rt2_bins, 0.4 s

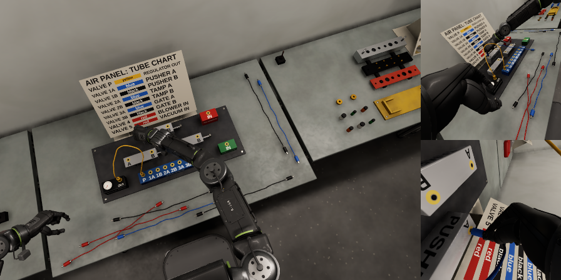R 720 13 104, 68 -11 -72, 17 98 2, 0, tips 13 35 105, 14 42 105, 5 37 55, -8 34 50, -18 33 45. L 400 330 270, -24 -35 -91, -82 57 0, 14, tips 13 -21 104, 13 -58 105, 6 -37 63, -8 -34 55, -18 -33 50. Base. Camera 186 -123 1220, 33 -11 -94, -34 -94 -1

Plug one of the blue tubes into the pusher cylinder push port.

0 127 127 125 128 128 128 255 128 128 128 128 128 128 128 129 126 128 128 126 128 129 126 128 128 128 128 128 128 211 128 128 128 128 128 128 128 128 128 128 128 128 128 128 128 128 128 128
